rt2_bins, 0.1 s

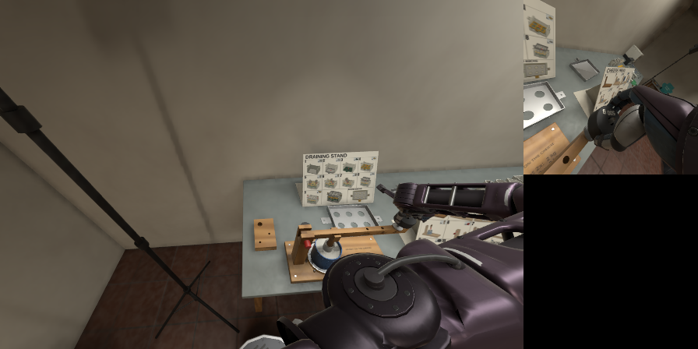R 84 -653 305, -5 -11 -99, -30 -95 12, 47, tips 13 10 104, 20 69 105, 5 70 105, -8 36 47, -18 35 42. Base. Head -38 42. Camera 115 -57 814, 59 -46 -67, -62 -79 0

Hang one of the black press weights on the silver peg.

0 128 128 126 128 128 128 154 128 128 128 128 128 128 128 128 128 128 128 128 128 128 128 128 128 128 128 128
